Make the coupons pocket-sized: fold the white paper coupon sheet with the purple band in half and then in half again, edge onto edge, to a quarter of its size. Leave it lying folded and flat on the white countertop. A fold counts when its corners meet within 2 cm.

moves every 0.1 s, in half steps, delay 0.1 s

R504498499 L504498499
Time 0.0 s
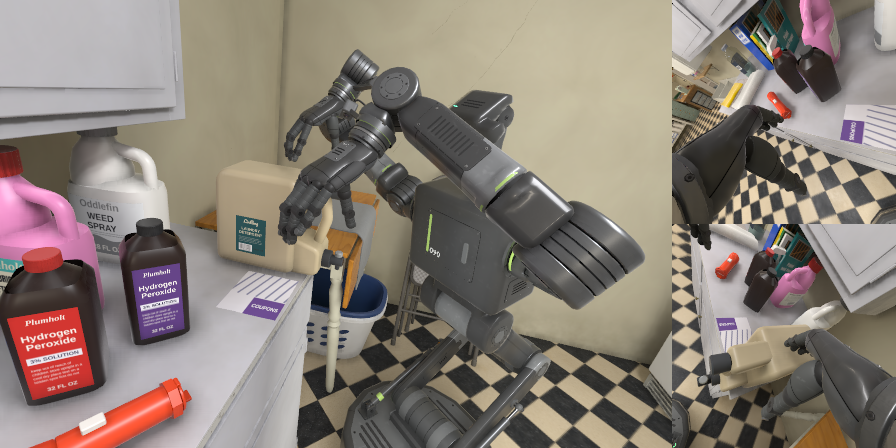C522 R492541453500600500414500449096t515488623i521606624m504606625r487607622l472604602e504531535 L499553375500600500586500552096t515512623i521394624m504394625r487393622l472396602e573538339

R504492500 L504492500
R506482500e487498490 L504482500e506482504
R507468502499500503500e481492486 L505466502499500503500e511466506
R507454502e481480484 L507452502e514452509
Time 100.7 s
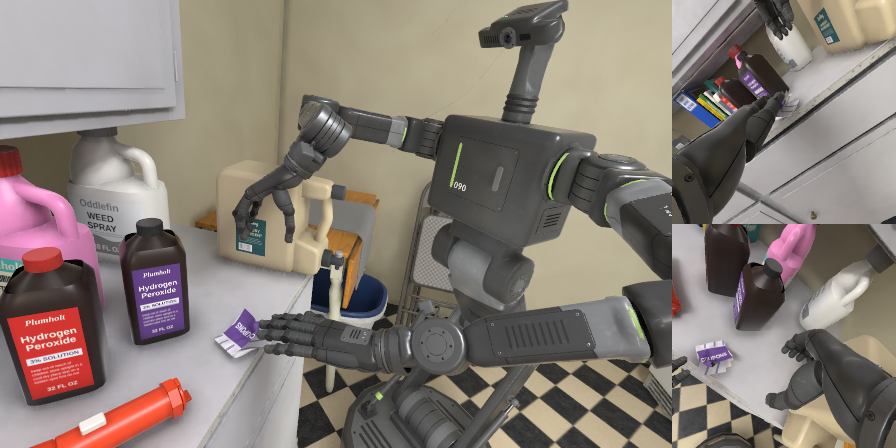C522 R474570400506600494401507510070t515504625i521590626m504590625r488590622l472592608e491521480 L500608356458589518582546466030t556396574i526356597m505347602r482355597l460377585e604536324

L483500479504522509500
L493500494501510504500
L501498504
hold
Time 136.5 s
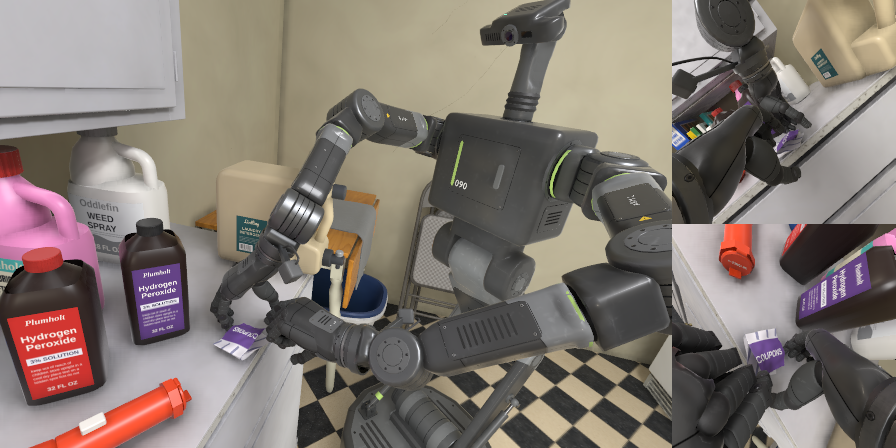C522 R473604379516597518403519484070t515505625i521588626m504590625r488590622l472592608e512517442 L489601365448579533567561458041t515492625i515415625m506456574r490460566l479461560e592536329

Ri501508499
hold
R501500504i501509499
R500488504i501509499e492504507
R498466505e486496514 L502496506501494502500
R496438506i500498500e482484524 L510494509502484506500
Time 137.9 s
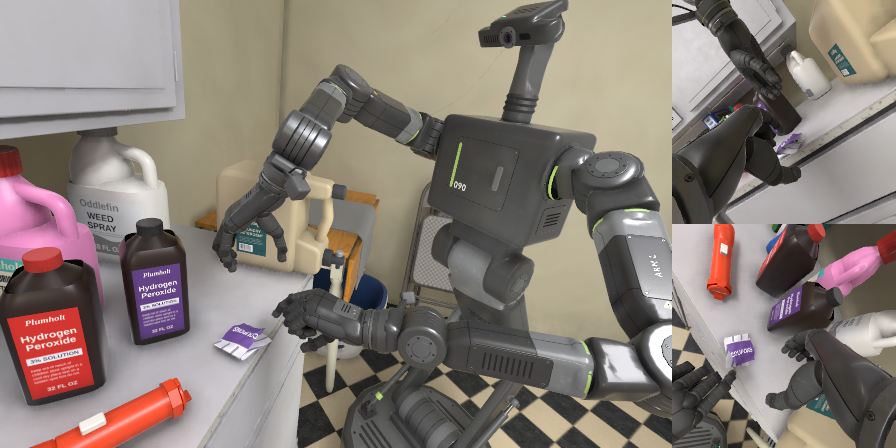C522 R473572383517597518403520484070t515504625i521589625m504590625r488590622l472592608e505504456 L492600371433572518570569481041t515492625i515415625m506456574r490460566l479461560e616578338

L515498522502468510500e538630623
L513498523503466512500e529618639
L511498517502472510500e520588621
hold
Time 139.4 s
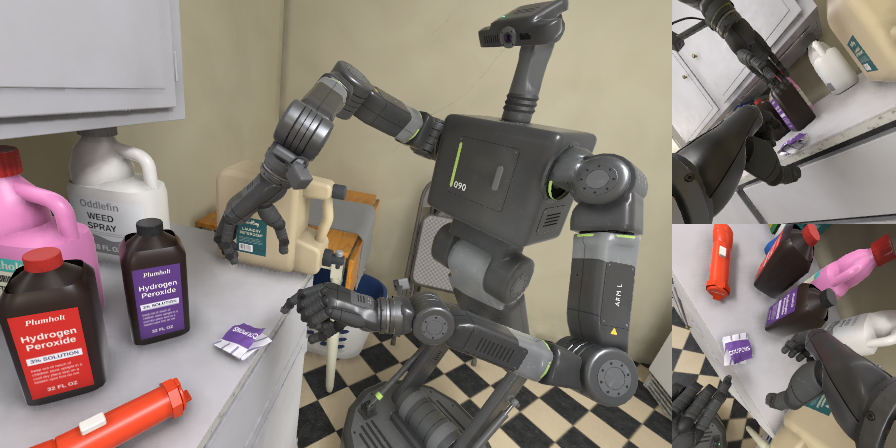C522 R474571384518597519404521484070t515504625i521589626m504590625r488590622l472592608e505504456 L495600375426567502567574498041t515492625i515415625m506456574r490460566l479461560e623602365

R501498502
hold
Re512484491
Re523468487
Re530460484 L501498502
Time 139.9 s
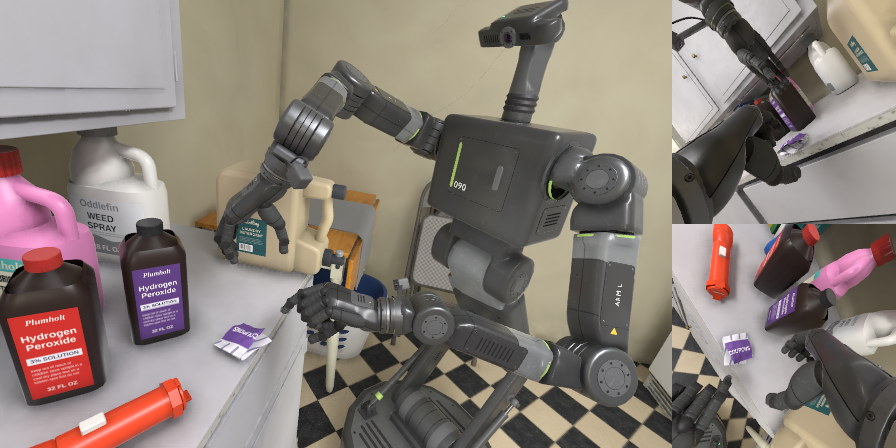C522 R473571384518597519404521484070t515504625i521589626m504590625r488590622l472592608e507501455 L495600375426567502567574498041t515492625i515415625m506456574r490460566l479461560e623602365

Re531466479
Re532468479
Re536470477
Re534474478
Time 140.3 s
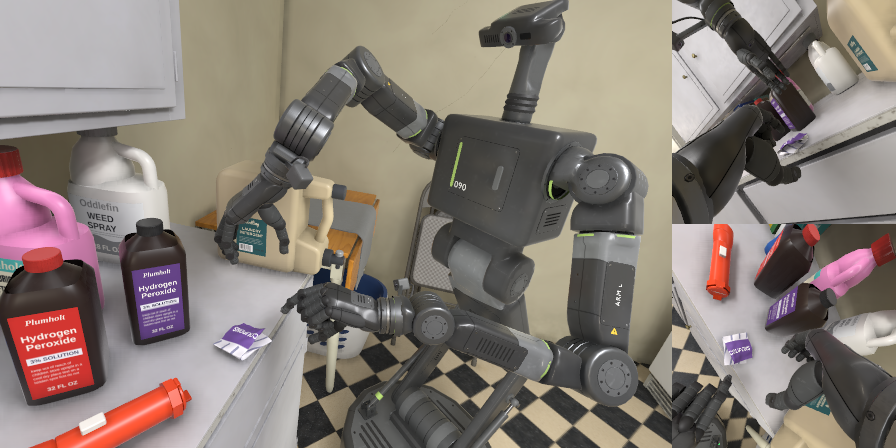C522 R474571384518597519404521484070t515504625i521589626m504590625r488590622l472592608e513494451 L495600375426567502567574498041t515492625i515415625m506456574r490460566l479461560e623602365

hold
hold
hold
R499500503t500499500m500499500 L498498501500502500500
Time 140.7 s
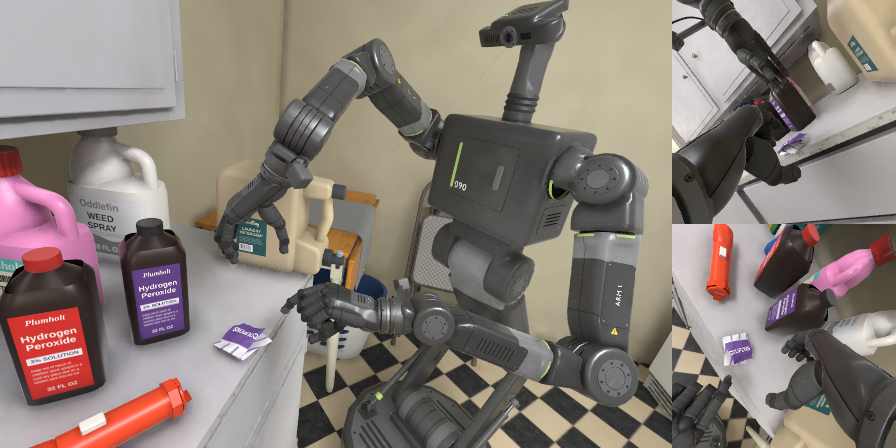C522 R474571384517597519404521484070t515504625i521589626m504590625r488590622l472592608e516492450 L495600375426567502567574498041t515492625i515415625m506456574r490460566l479461560e623602365

R496512500495506509500t500504500i500494500m500494500r500494500l500494501 L493496488499512496500t500506500i500494500
R491524495491510516500t500510500i500489500m500488500r500488500l500488501e500508496 L486496471497522493500i500493500
R490534491489514521500t500510500i500489500m500488500r500488500l500488500e498514494 L485496456498528490500i500495500e472376352
R490534491487514520500t500510500i500488500m500488500r500488500l500490500e495518493 L484500455500528489500e463350358
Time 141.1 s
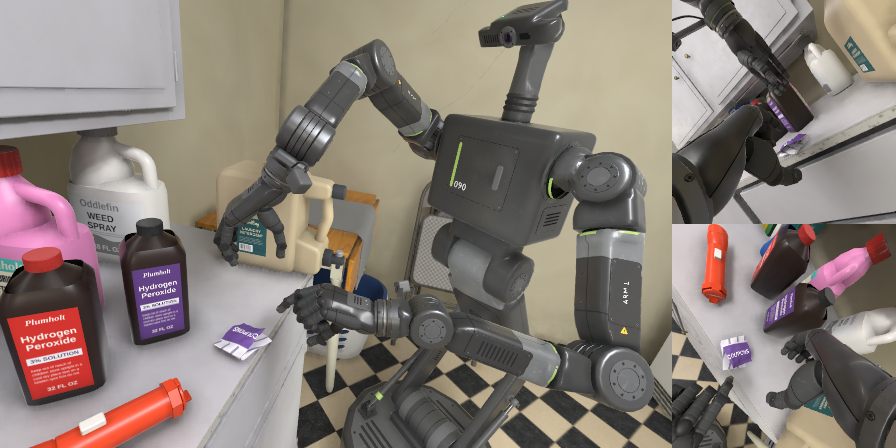C522 R472574383512598515402514487056t515511625i521581626m504581625r488581622l472582610e516494449 L493600372429570509569572490049t515497625i515409626m506456574r490460566l479461560e619590347

R491530493488512520500t500509500i500489500m500490500r500493500l500495500e497516493 L483498457499524492500e454342383
R492526497490510517500t500510500i500494500m500495500r500495500l500495500e496518491 L480500467499520492500e444352417
R492526497491510514500t500500499m500499500r500496500l500496500e496524489 L480500471499520492500e434356442
R495548498t500504499i500496500m500497500e484544491 L477500468497520493500
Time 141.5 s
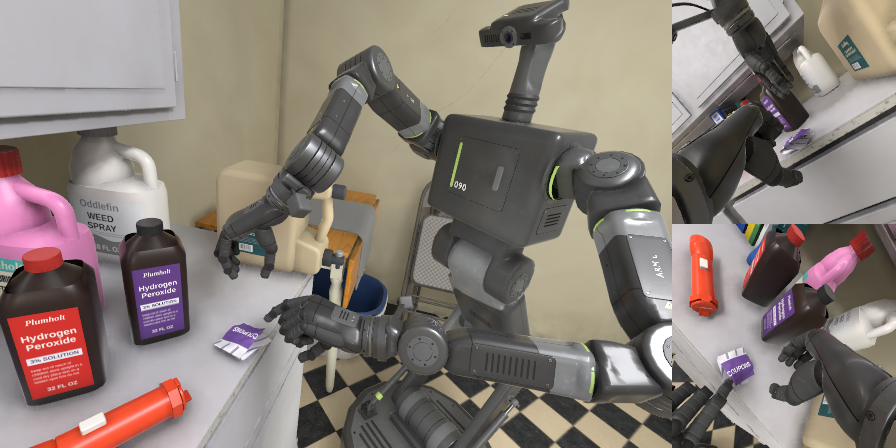C522 R470581380500600507400500495034t515522625i521570626m504571625r488572622l472574609e515497447 L489601365435573519570568479050t515498625i515408626m506456574r490460566l479461560e609562330

R500576496t500502500i500499500m500498500e472572489 L473502465496524491500
R500586496t500503500i500498500m500499500e466586496 L461510466496528491500
R499580496t500499500i500501500e473582498 L447520469494534490500
R497556499499500503500t500501500e484560498 L457518483494530491500
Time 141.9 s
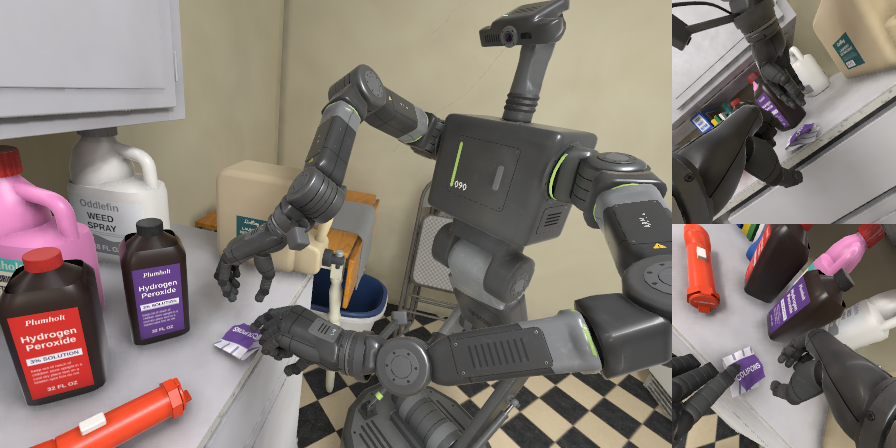C522 R469595379498600506400498497030t515524624i521568626m504569625r488569622l472572610e510511446 L483602358442577528569564467050t515498625i515408626m506456574r490460566l479461560e590542331

R501526502e491534499 L479506495
Rm500499500e499508498
R506496504500500500500
hold
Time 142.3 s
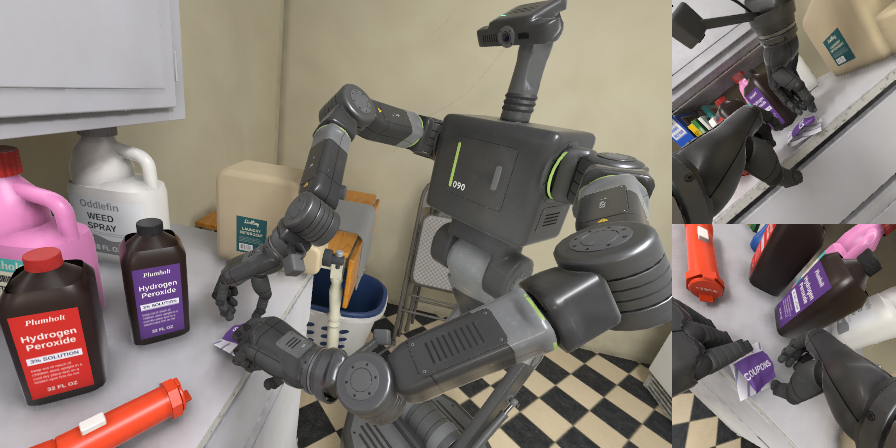C522 R469600379497600505400497497030t515524624i521569626m504569625r488569622l472572610e509514446 L479604356448579532567561458050t515498625i515408626m506456574r490460566l479461560e583540335

R499498503
hold
hold
hold
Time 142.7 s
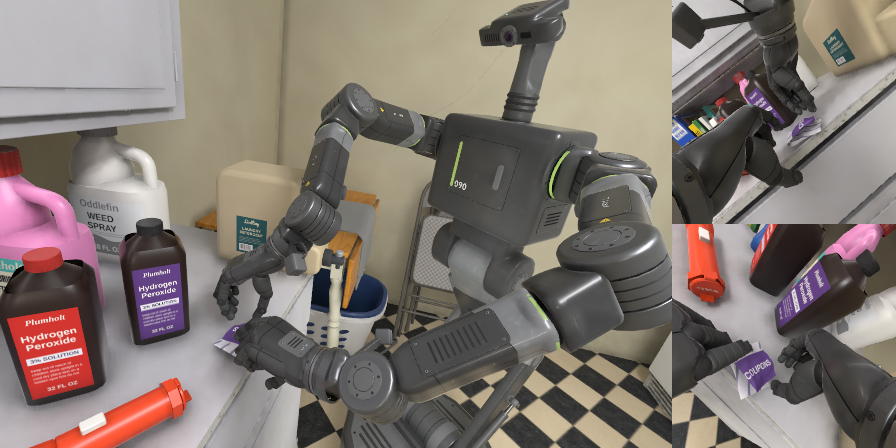C522 R469600379497600505400498497029t515524624i521569626m504568625r488569622l472572610e509515446 L479604356448579532567561458050t515498625i515408626m506456574r490460566l479461560e583540335

R503498503
hold
hold
hold
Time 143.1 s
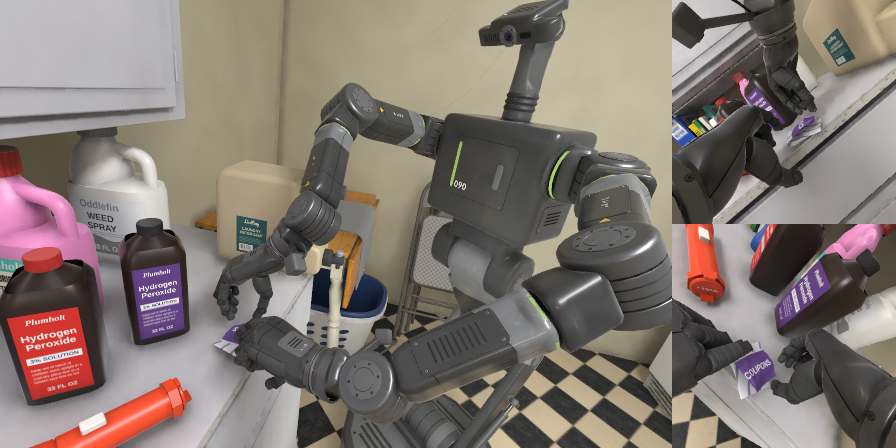C522 R469600379497600505400498497029t515524624i521569626m504568625r488569622l472572610e509515446 L479604356448579532567561458050t515498625i515408626m506456574r490460566l479461560e583540335

hold
Re508496493
R501498504e519484484
Re525480477
R501496502
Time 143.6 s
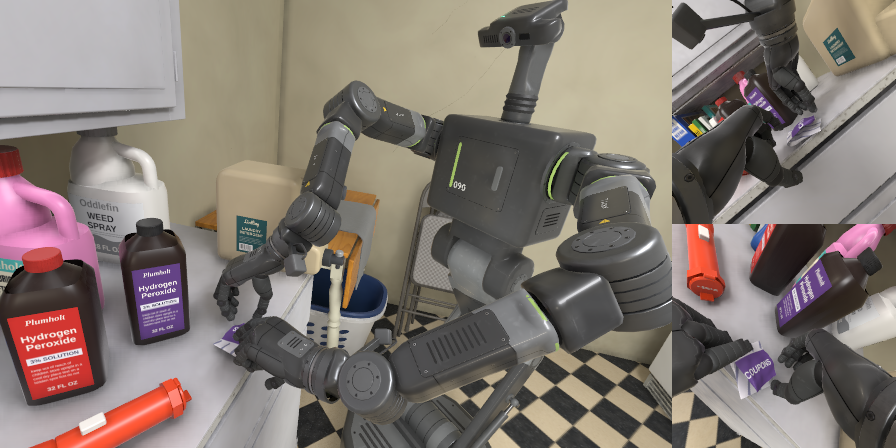C522 R469601379497600505400498497029t515524624i521569626m504568625r488569622l472572610e512512444 L479604356448579532567561458050t515498625i515408626m506456574r490460566l479461560e584540335

hold
L500498504
hold
hold
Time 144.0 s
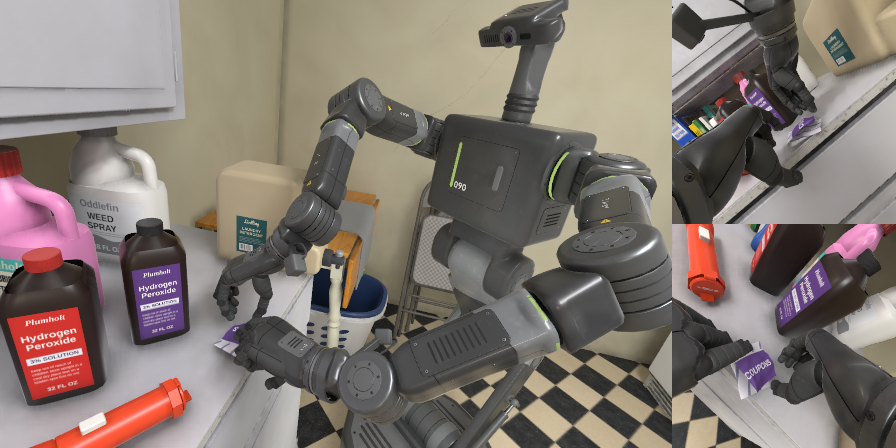C522 R469600379497600505400498497029t515524624i521569626m504568625r488569622l472572610e512511443 L479604356448579532567561458050t515498625i515408626m506456574r490460566l479461560e583540335

hold
R501510504 L495508504
R501524502e492530501 L490520506
R499530503e489538500 L488526509
R497522503e492528501 L492522507
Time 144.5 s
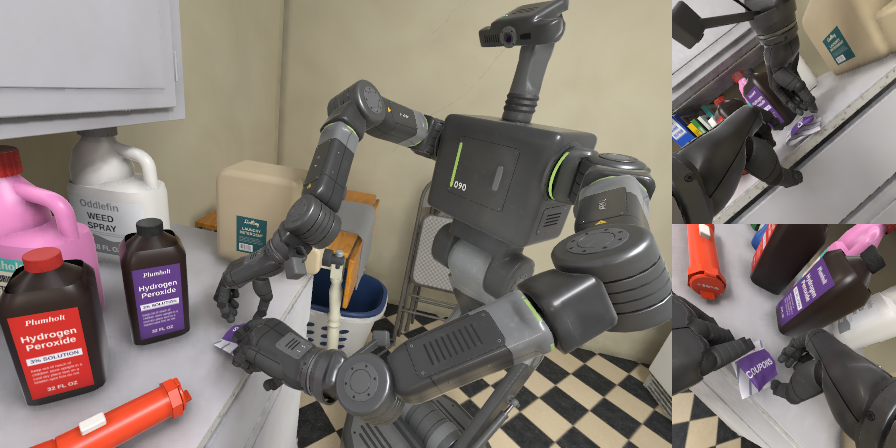C522 R469604378497600506400498497029t515524624i521569626m504568625r488569622l472572610e511516443 L478607356448579532567561458050t515498625i515408626m506456574r490460566l479461560e581543337

R499512503e493522503 L498518505
R501506504e491520504 L501518502
R503506503 L503516503
hold
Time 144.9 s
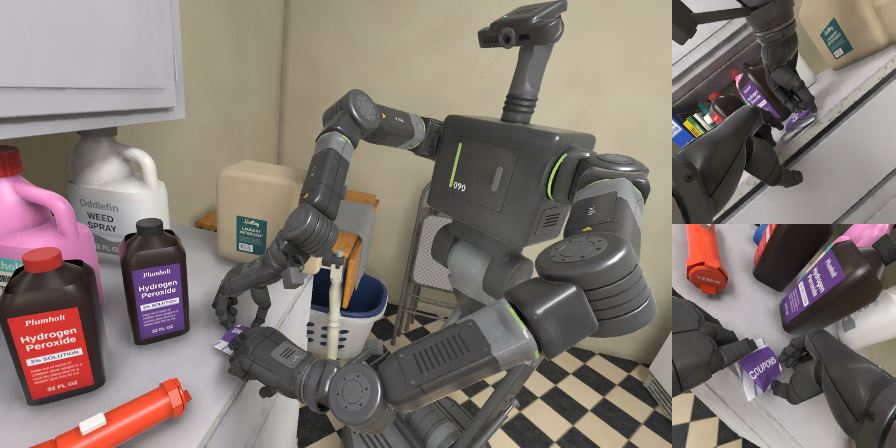C522 R469606379497600505400498497028t515525624i521569626m504568625r488569622l472572610e510518444 L477611357448579532567561458051t515498625i515408625m506456574r490460566l479461560e580546338

hold
R501506504
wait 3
L501500502
hold
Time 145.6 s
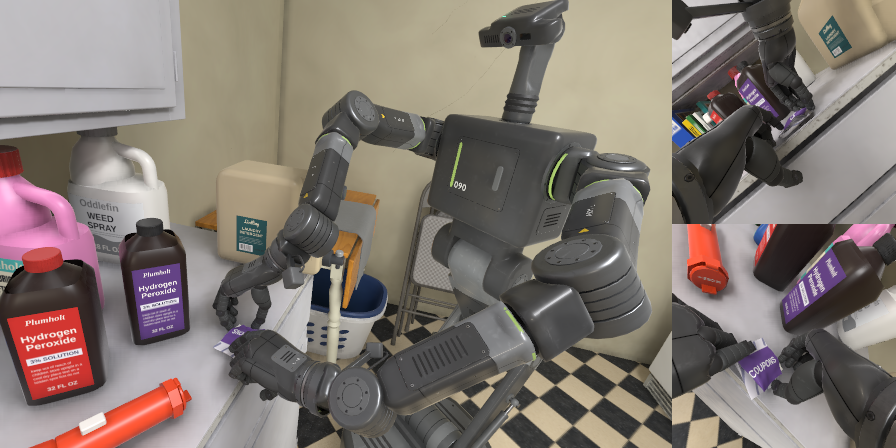C522 R468606378498600505400498497029t515525624i521569626m504568625r488569622l472572610e510518444 L477612357448579532567562458051t515498625i515408625m506456574r490460566l479461560e580546338

hold
hold
R503506503504500499500t500501501i500497500m500498500r500498500l500497500
R503506503507500497500t501502500m500499500r500493500l500493500
R501508504507500497500t501507499i500495499m500498499l500493500e499522496
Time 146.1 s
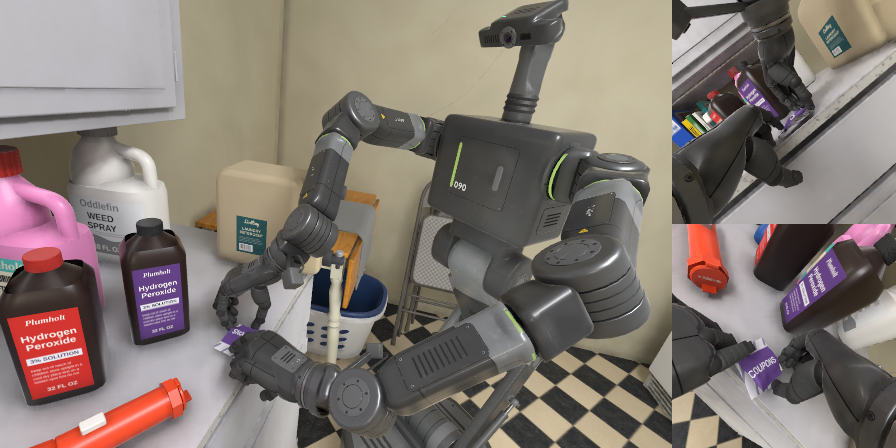C522 R468606378499600507400499497027t515525625i521568626m504567625r488567622l472568610e510519444 L477612357448579532567562458051t515498625i515408625m506456574r490460566l479461560e580547338

R500508504t501510498i500494498m500497499r500494500l500494500e494524502
R500508504e491524506
R500506504i500495499m500498500e494518502
Rr500499500e496514501 L501496502
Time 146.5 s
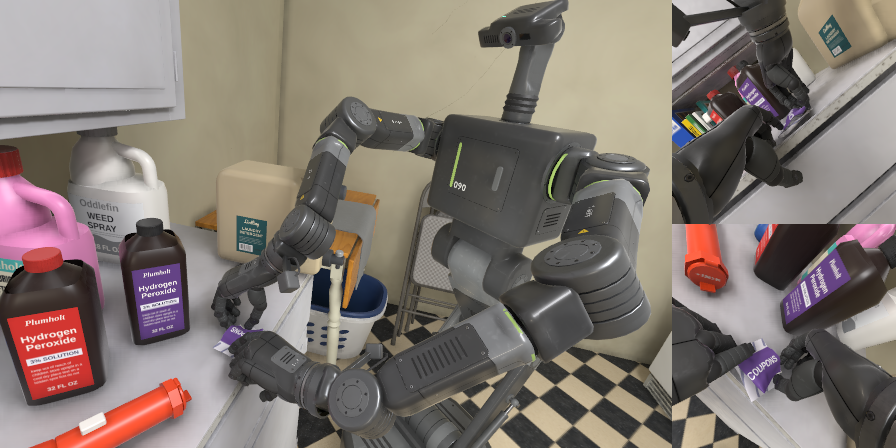C522 R467606378499600509400499497015t516534623i521564624m504564624r488561622l472563610e509522445 L477612357448579532567561458051t515498625i515408625m506456574r490460566l479461560e580547338

Rm500499500r500499500l500499500
Rt500501500i500497500m500498500r500498500
Rt500502500i500497500l500499500
Rl500499500
Ri500496500m500498500r500499500l500498500
R506506504t500502500r500498500e510492487
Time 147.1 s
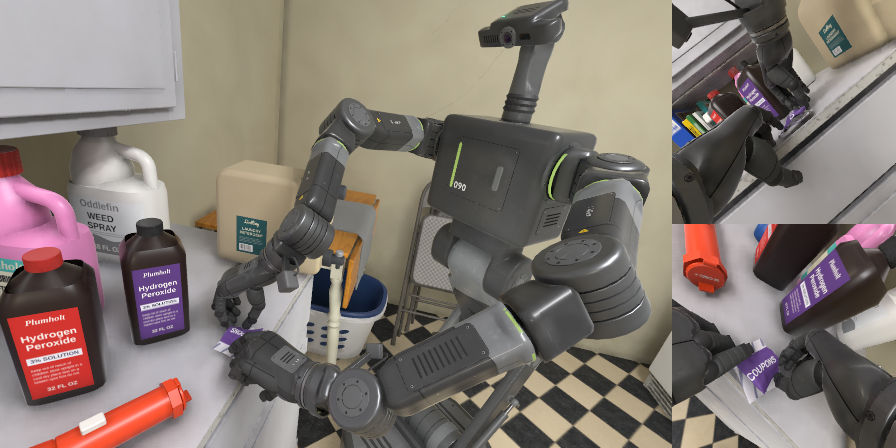C522 R467606378498600509400499497011t516537623i521562625m504562625r488559622l472561610e508522445 L477612357448579532567562458051t515498625i515408625m506456574r490460566l479461560e580546338

Ri499495500m500498500l500498500e519484482 Le497500503
Rt500502500i499495499m500498500r500498500e523482478
Rm500498500r500498500l500498500
Rr500498500l501498500
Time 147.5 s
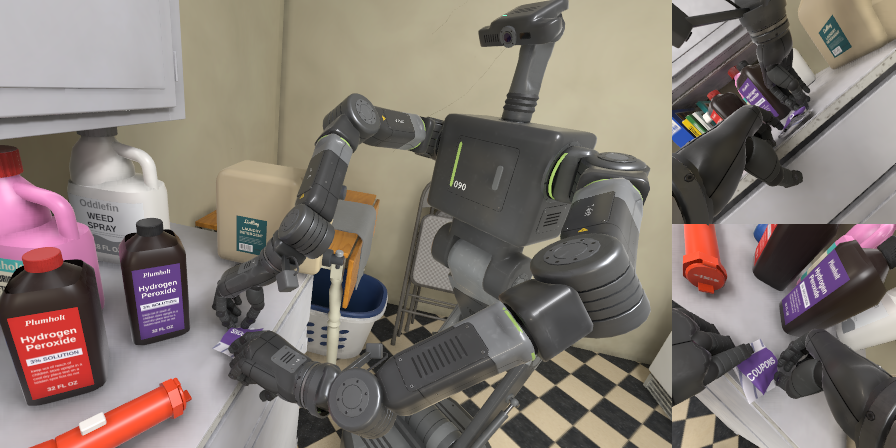C522 R467606378498600509400499497006t516538623i520559625m504560625r488557622l472559610e512518442 L477612357448579532567562458051t515498625i515408625m506456574r490460566l479461560e580546339

Rt499499500r500498500
Rt499498500i500499500l500498500
Rt499497501
Rt500497501
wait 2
